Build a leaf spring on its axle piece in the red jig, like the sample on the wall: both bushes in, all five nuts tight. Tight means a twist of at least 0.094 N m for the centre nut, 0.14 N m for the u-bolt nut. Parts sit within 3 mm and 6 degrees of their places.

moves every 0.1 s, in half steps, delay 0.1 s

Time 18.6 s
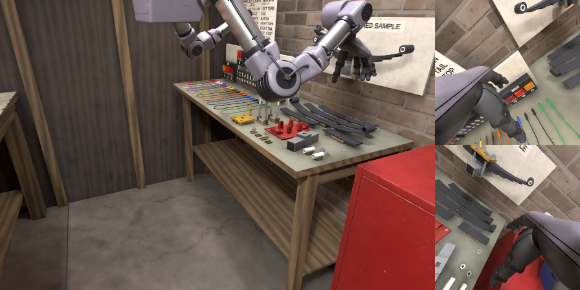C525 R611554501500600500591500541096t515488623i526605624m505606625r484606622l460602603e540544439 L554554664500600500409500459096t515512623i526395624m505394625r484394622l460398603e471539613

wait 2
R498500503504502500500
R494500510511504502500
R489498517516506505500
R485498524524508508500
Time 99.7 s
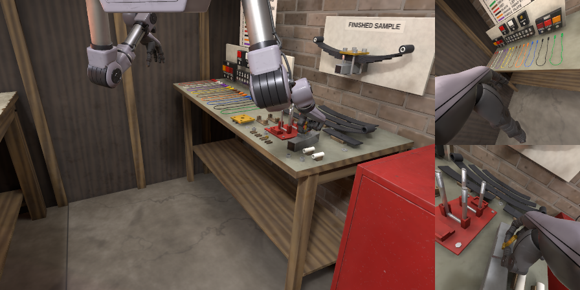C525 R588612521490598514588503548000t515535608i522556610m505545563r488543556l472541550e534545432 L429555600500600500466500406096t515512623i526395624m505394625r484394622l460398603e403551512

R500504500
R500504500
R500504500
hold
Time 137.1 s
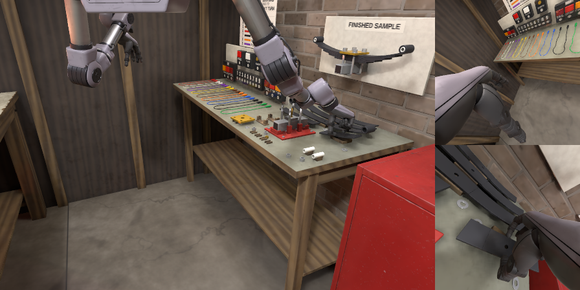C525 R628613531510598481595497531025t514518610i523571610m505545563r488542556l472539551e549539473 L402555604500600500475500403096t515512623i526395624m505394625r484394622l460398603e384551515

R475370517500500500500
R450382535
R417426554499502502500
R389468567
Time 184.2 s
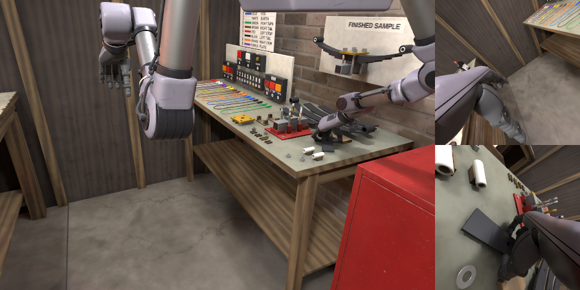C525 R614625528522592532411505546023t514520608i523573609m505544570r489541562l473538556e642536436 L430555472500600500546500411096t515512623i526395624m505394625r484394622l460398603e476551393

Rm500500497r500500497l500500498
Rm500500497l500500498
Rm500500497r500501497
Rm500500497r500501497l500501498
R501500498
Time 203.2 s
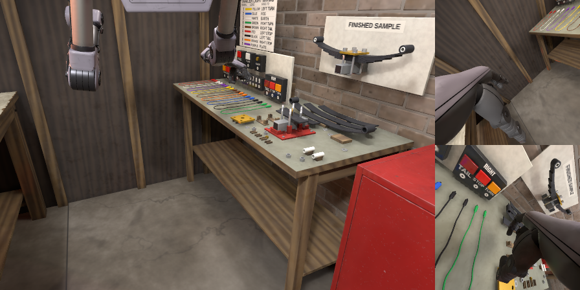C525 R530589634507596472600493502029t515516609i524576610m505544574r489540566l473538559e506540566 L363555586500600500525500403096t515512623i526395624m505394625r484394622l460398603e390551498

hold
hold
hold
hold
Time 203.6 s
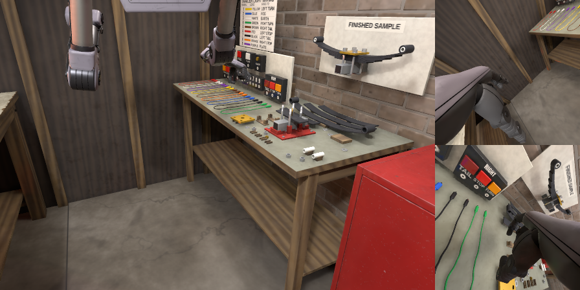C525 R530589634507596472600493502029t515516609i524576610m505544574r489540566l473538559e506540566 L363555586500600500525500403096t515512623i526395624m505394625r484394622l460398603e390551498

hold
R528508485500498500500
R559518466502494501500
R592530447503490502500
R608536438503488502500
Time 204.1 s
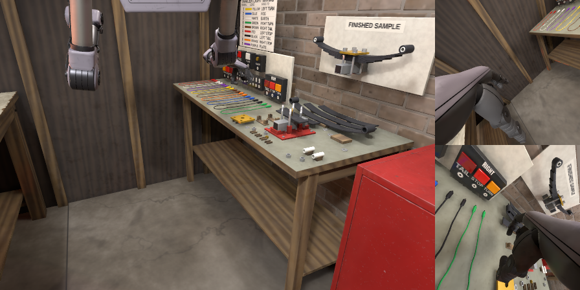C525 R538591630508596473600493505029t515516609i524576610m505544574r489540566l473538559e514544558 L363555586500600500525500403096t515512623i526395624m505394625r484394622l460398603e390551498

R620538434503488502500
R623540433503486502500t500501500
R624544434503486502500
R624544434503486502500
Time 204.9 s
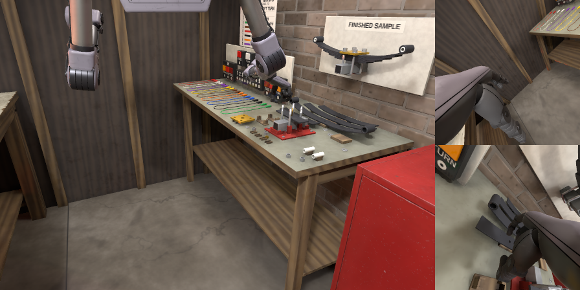C525 R588609603509597479597496523028t515517609i524576610m505544574r489540566l473538559e558540526 L363555586500600500525500403096t515512623i526395624m505394625r484394622l460398603e390551498

R573544463503492502500
R532540483
R506528494
R501512498
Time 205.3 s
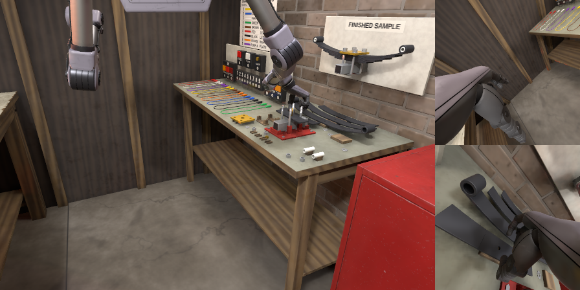C525 R602616597508598481596497528028t515517609i524575610m505544574r489540566l473538559e562537524 L363555586500600500525500403096t515512623i526395624m505394625r484394622l460398603e390551498

hold
R499500502
hold
hold
hold
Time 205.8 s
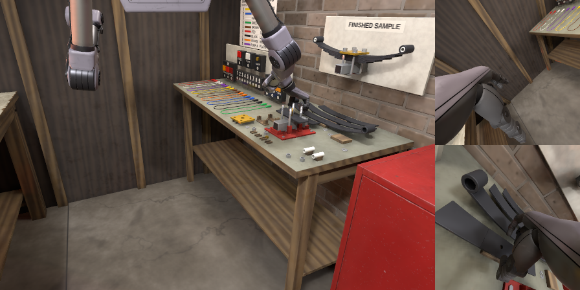C525 R602618596508598481596497528028t515517609i524575610m505544574r489540566l473538559e561538524 L363555586500600500525500403096t515512623i526395624m505394625r484394622l460398603e390551498

R500514500500498500500
R500528500
R498530499
R497522498
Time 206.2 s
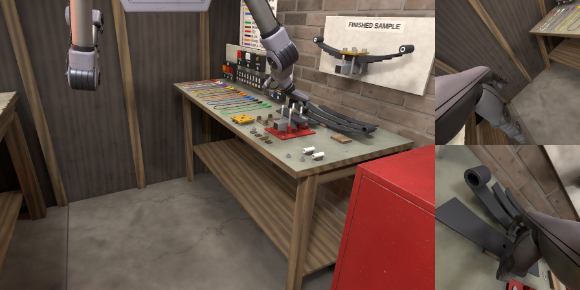C525 R602621596509598481596497528028t515517609i524575610m505544574r489540566l473538559e560539525 L362555586500600500525500403096t515512623i526395624m505394625r484394622l460398603e390551498

R498514499
hold
Rt500503501
Rt500506501
hold
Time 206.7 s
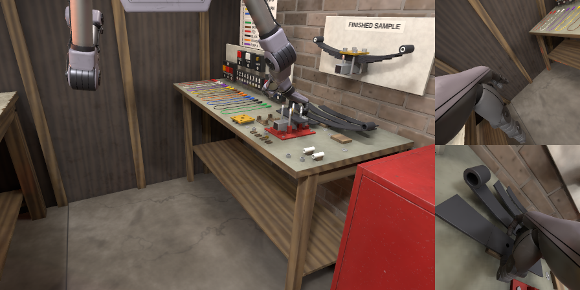C525 R602623597509598481596496528025t514519608i524575609m505544574r489540566l473538559e558540526 L363555586500600500525500403096t515512623i526395624m505394625r484394622l460398603e390551498

Rt501503500i500497500
Rt502504499i500496499m500500498r500500499l500500499
Rr500501498
Rt501504499m500500497l500500498
Ri500497500r500501498
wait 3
R496498500
R493494503
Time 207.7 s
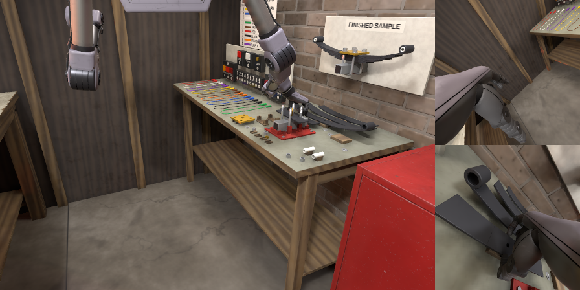C525 R602623597509598482596496528025t515519608i523574609m505544571r489541563l473538557e558540526 L363555586500600500525500403096t515512623i526395624m505394625r484394622l460398603e390551498

R486494510t501504500i500496500
R478500519i500496500
R474502522t501504500i500494499m500500499r500500499
R476502520t501504499i500493498l500501499
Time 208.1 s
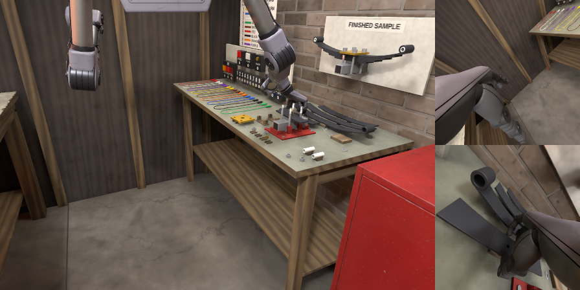C525 R599622599509598481596497528023t515521608i523574610m505544571r489541563l473538557e556541528 L363555586500600500525500403096t515512623i526395624m505394625r484394622l460398603e390551499

R477502518t501505499i500492498
R478504517496500500500t501507498i500491497m500500499r500500499
R482506514490500496500t501508498l500500499
R485506512487500494500i499490497m500500498r500500499
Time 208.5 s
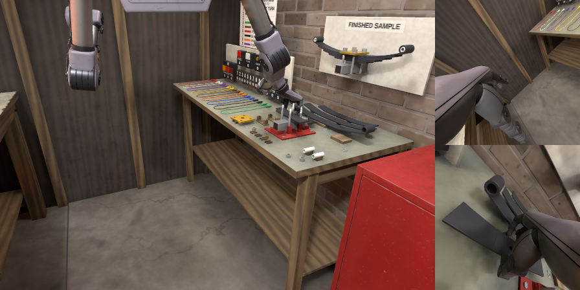C525 R595622603510597479596497528023t515521608i523574610m505544570r489541562l473539556e552543532 L363555586500600500525500403096t515512623i526395624m505394625r484394622l460398603e390551499

R485508512485500493500t502509498r500500499l500500499
R484510511485500493500
R486508508490500496500t503511497i499489496m500500499r500500499l500500499
hold
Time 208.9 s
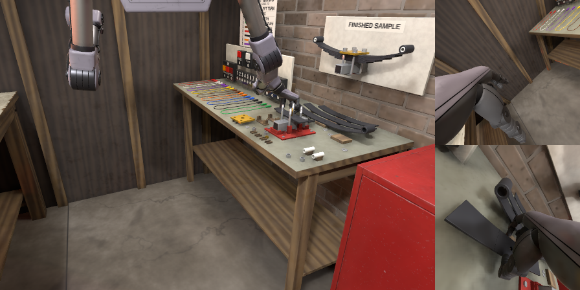C525 R593622605514594470596495529023t514521608i523574609m505544568r489541561l473539555e546544539 L363555586500600500525500403096t515512623i526395624m505394625r484394622l460398603e390551498

Rt503512497i499487496m500500499r500501499
hold
R498500499500500500500t503514496i499486495m500500499r500500499l500501499
hold
Rt503515495i499485494m500501499r500500499
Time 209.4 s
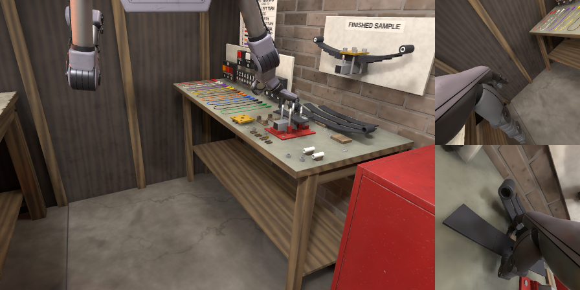C525 R593622605515594470596495529023t514521609i523574610m505544567r488542559l473539554e546544539 L363555586500600500525500403096t515512623i526395624m505394625r484394622l460398603e390551498

hold
Rt503514496i499486495m500500499l500500499
Rt501506498i499494498
Rt500499500i500500501m500499501l500500501
Ri500501500l500500501
Rm500500501
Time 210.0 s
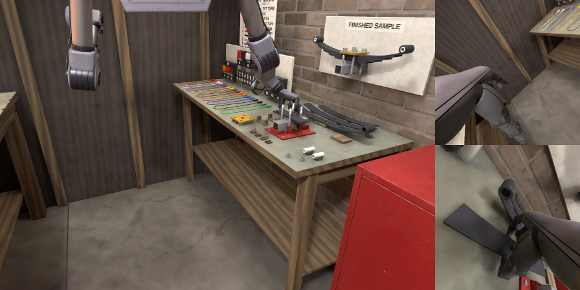C525 R593622605515594470596494529023t514521609i523574610m505544566r488542559l472539553e546544539 L363555586500600500525500403096t515512623i526395624m505394625r484394622l460398603e390551499

Rt500498500i500502500
R500502500t500497500i500503500
Rt500493504i500507505m500500501r500499502l500499501
Rt501494503i501507505m500500504r500499504l500499503
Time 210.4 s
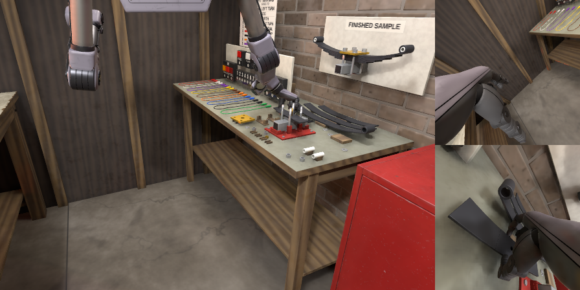C525 R593622605514594469596495529027t514518609i524577610m505544567r488542559l472539554e546544539 L363555586500600500525500403096t515512623i526395624m505394625r484394622l460398603e390551498

Ri500503503m500500506r500499505l500499504
Ri500499499r500499505l500499504
Ri500498499m500500504
hold
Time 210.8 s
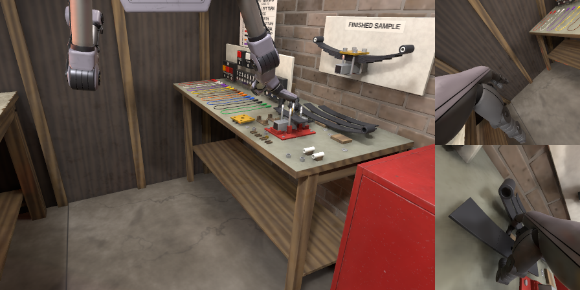C525 R593622605514594469596495529035t515513612i524581613m505544572r489540564l473538558e546544539 L363555586500600500525500403096t515512623i526395624m505394625r484394622l460398603e390551498

Rr500500501l500500501
hold
Rt501501499i500499499
R502506497502502501500
R505512496505502503500t500501499i500499499
R505512496t500504497i500496497
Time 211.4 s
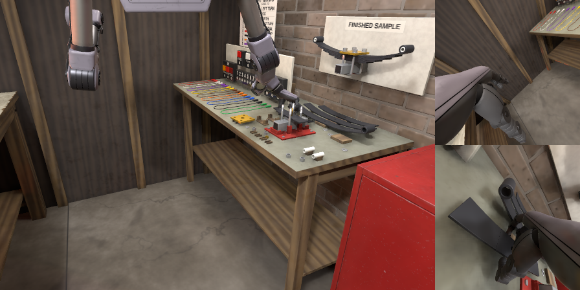C525 R593624605513595471596495528033t516514611i524579612m505544574r489540566l473538559e546544539 L362555586500600500525500403096t515512623i526395624m505394625r484394622l460398603e390551498

R503508499t500504499i500496499
Rt500500499i500500499
Rt500503499i500501500
Rt500499499i500501499
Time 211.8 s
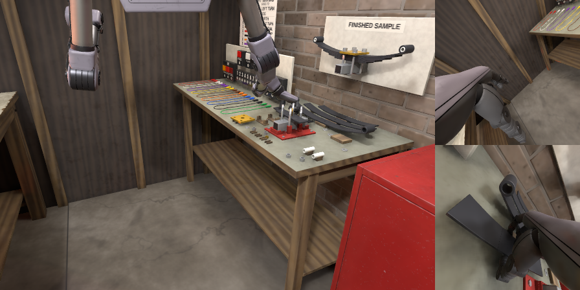C525 R593625605513595471596495528029t515517609i524577611m505544574r489540566l473538559e546544539 L363555586500600500525500403096t515512623i526395624m505394625r484394622l460398603e390551498

Rt500503499i500497499
Rt500498500i500496499
Ri500495500
Ri500495500
Rt501508499i500495498m500500499l500500499
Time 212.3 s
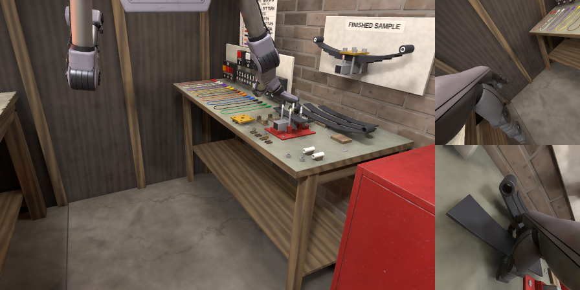C525 R593625605513595472596495528028t515515609i523574610m505544574r489540566l473538559e546544539 L363555586500600500525500403096t515512623i526395624m505394625r484394622l460398603e390551498

Rt501517497i499488495m500500497r500500497l500500497
Rt502524493i499482491
Rm500500497r500500497
Rt502521493i499484493m500500497r500500497l500500498
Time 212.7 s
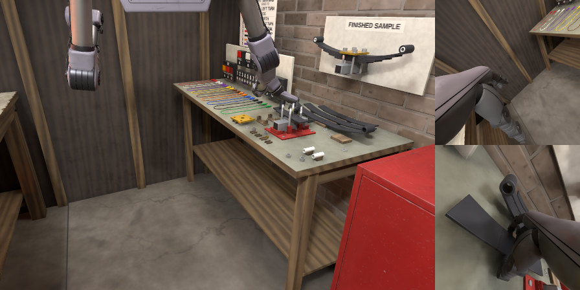C525 R593625604513595471596495528012t516527607i523564606m505544572r489540563l473538557e546544539 L362555586500600500525500403096t515512623i526395624m505394625r484394622l460398603e390551498

Rt501516495i499487495l500500498
Rm500500497r500500497l500500498
Rt502516494i499486494m500500497r500501497l500500498
Rt503517492m500500497l500501498
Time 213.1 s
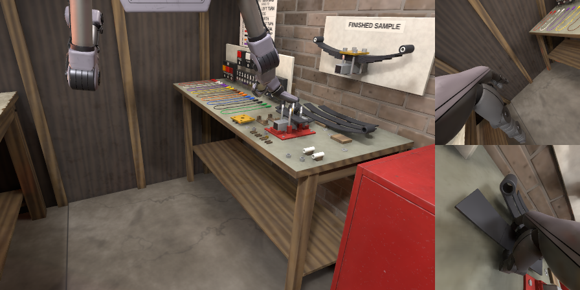C525 R593625604513595471596495528010t515529608i522563607m505544569r489540560l473538555e546544539 L362555586500600500525500403096t515512623i526395624m505394625r484394622l460398603e390551499

hold
R499498502m500500497r500501498l500501498
R494498506
R488500511500500500500
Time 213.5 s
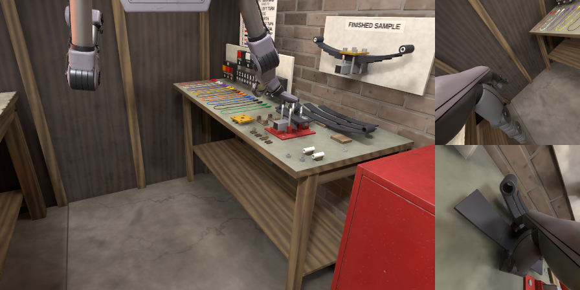C525 R593625604513595471596495528010t516529608i522563607m505544566r488541557l473539552e546544539 L362555586500600500525500403096t515512623i526395624m505394625r484394622l460398603e390551498

R485500512494498498500m500501498r500501499l500501499
R484502511490496496500
R486504510487496494500
R489504507487496494500
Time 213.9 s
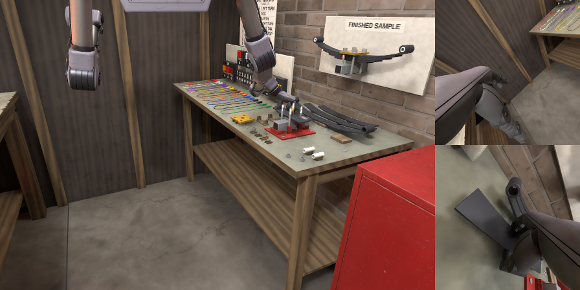C525 R591625606514594468596495529009t515529608i522562607m505545564r488542556l472540551e543544543 L362555586500600500525500403096t515512623i526395624m505394625r484394622l460398603e390551499

R494502506
R499502502498498499500
R500500500
hold
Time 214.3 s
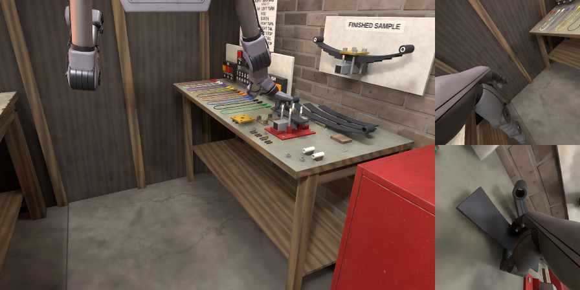C525 R589625607517591462595495531009t515530608i522561607m505545563r488543556l472540551e540544547 L363555586500600500525500403096t515512623i526395624m505394625r484394622l460398603e390551498

hold
R502502501
R503502502t503514493i499491496m500500499
Rt502511494i499493497
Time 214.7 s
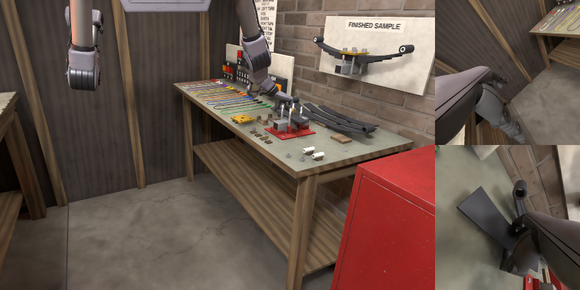C525 R589626607517591462595495531009t515530608i522561607m505545563r488543556l472540551e540544547 L362555586500600500525500403096t515512623i526395624m505394625r484394622l460398603e390551498

R505500503t502508497i500495498
Rt501503499i500498499
R505498503t500501500i500500499m500500501
Rt500501500i500500499m500500501
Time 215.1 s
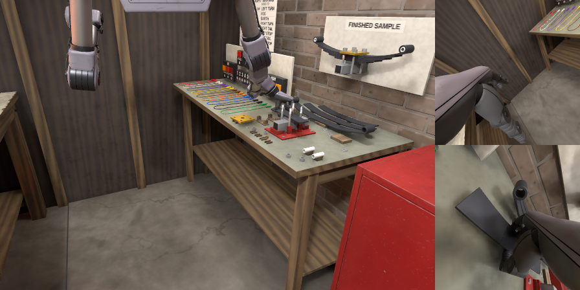C525 R590626607517591462595495531010t515528608i522562607m505545563r488543556l472540551e540544547 L362555586500600500525500403096t515512623i526395624m505394625r484394622l460398603e390551498

R504498505
R507498504t500501500
Rt500500499i500500499
R507498504t500496500i501504500m500500501
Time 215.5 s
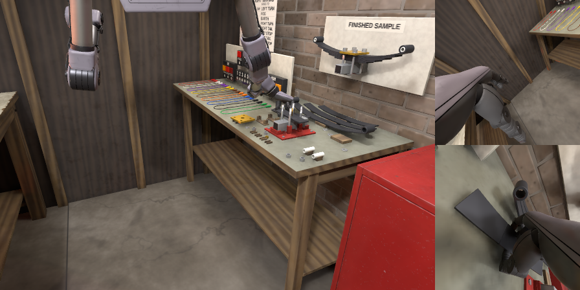C525 R590626608517591462595495531012t515527608i522563607m505545563r488543556l472540551e540544548 L362555586500600500525500403096t515512623i526395624m505394625r484394622l460398603e390551498

Rt500493498i501510501m500499505r500498505l500499504
Rt500488500i501515501m500499506r500499505l501498505
Rt500487503i501519505m500500511r500499505l501498506
Rt500492504i501516505m500500507r500499505l500499504
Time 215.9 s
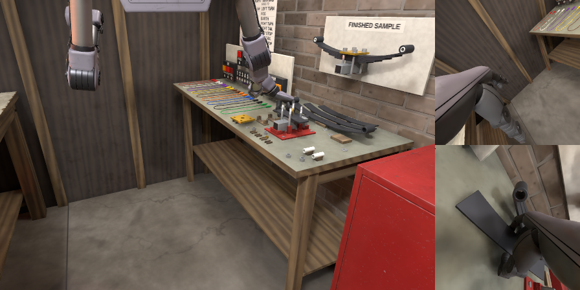C525 R591626608517591462595495531027t515518608i524575609m505543568r488541560l473538555e540544548 L363555586500600500525500403096t515512623i526395624m505394625r484394622l460398603e390551498

Ri501512505r500499505l500500503
Rt501500502l500500502
Ri501506503
Ri500504502
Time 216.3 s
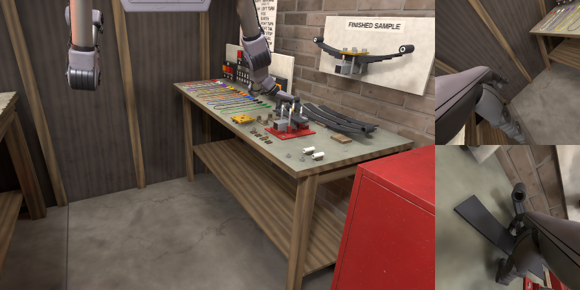C525 R591625609518591463595494531037t515512612i524585613m505544574r489540566l473538559e540544548 L363555586500600500525500403096t515512623i526395624m505394625r484394622l460398603e390551498

Ri500503502
Rt501500501i500502502
Ri500501502
Ri500500502
Rt501500500i500499501
R500504493497502501500t501502500i500495500
R502496489497504501500t500506499i499491499m500500498r500500498l500500499
R506494487497506501500t500510499i499487498m500500497r500500497l500500497
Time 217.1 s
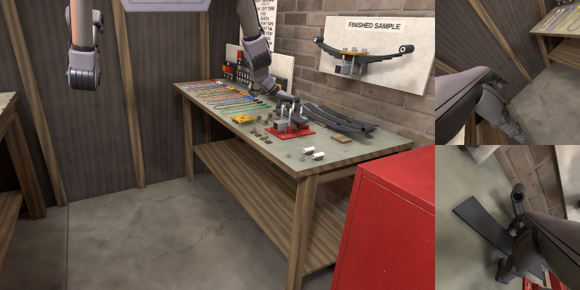C525 R591624608518591462595494530033t516514612i524580614m505544574r489540565l473538559e541544548 L362555586500600500525500403096t515512623i526395624m505394625r484394622l460398603e390551498

R510494488498508499500t500513498i499486497m500500497
R510498488500510500500t501510498i499488497m500500497r500500497
R511500486500508500500t501512497i499488496m500500497r500500497l500500498
R512500489498506499500t501511498m500500497l500500498
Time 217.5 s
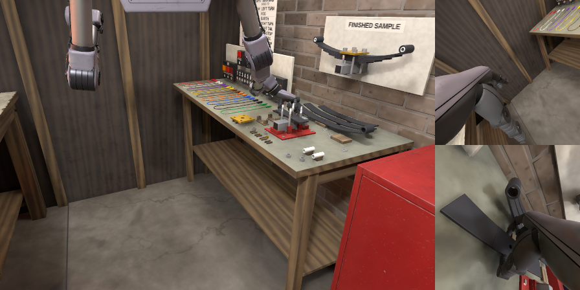C525 R593623606516591461597494525025t515519611i523574613m505544570r489540561l473538556e542543547 L362555586500600500525500403096t515512623i526395624m505394625r484394622l460398603e390551498

Rt501511497i499490496m500500497r500500497l500500498
R502500497i499491496m500500497l500501498
Rm500500497r500501497l500501498
Rt501509497i499492497m500500497l500501498
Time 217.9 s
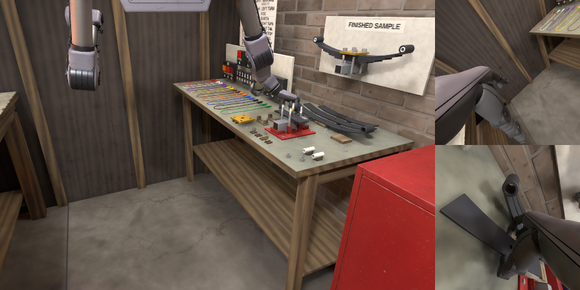C525 R594623605516590460597494524024t515520611i523574612m505544566r488541558l473538553e542543547 L362555586500600500525500403096t515512623i526395624m505394625r484394622l460398603e390551498

Rr500501498l500501498
Rt501508498i499493498m500501498r500501499
Rt501507498r500501499l500501499
Rr500501499l500501499
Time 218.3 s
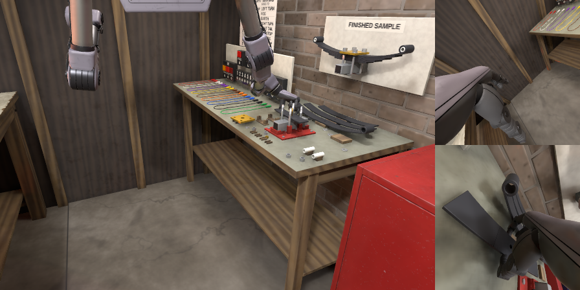C525 R594623605516590460597494524025t515520611i523574612m505545563r488542556l472539551e542543547 L362555586500600500525500403096t515512623i526395624m505394625r484394622l460398603e390551498

Ri499494498
Rt502506499i500495498
R498502503500498500500
R494502506501496498500
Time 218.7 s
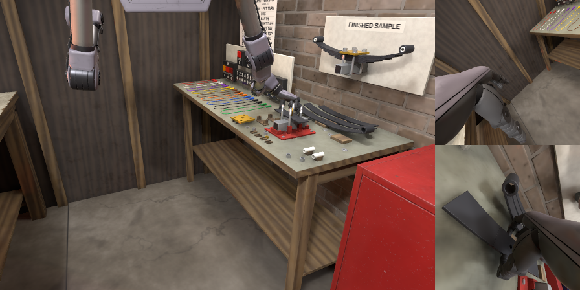C525 R594623605516590460597493524025t515519610i523574612m505545563r488543556l472540551e542543548 L363555586500600500525500403096t515512623i526395624m505394625r484394622l460398603e390551498

R492502509501494498500t501505498
R489502510499492497500i500495499
R489502510499492497500t501507496i500493495
R490502508501494498500t501504497i500496496
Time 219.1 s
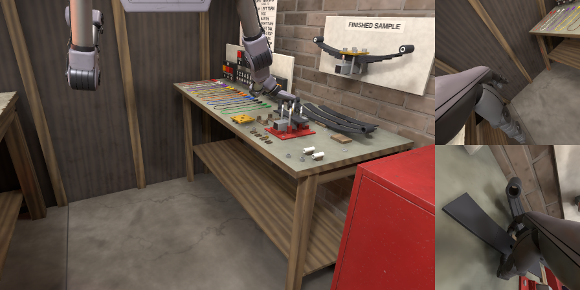C525 R592624606520590461595492529025t515520609i523575612m505545563r488543556l472540551e541544547 L363555586500600500525500403096t515512623i526395624m505394625r484394622l460398603e390551498

R494500506501496498500t501502499i500497497
Rt501500500i500499499m500500501r500500501l500500501
Rm500500502r500499502l500499502
Rt500500499i500500499m500499504r500499503l500499503
